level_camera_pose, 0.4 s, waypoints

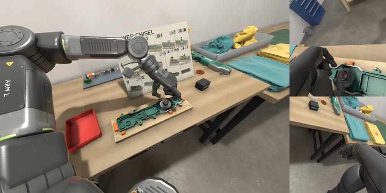R 410 175 -34, 0 100 0, 23 0 97, 96, tips 15 -12 123, 21 106 124, 4 106 125, -13 107 122, -28 104 102. L 57 312 285, 4 100 -1, -90 4 43, 22, tips 17 -21 106, 17 -72 107, 6 -44 74, -10 -40 66, -21 -39 59. Base. Head 29 35. Camera 379, -7 71 70, 100 10 0
R602544242500600500523500597096t500500500i500500500m500500500r500500500l500500500 L514578321504600499410504543022t500500500i500500500m500500500r500500500l500500500 B500500500 E500500

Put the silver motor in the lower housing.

R602544241 L506569319500600500402500519022t500500501i500499500
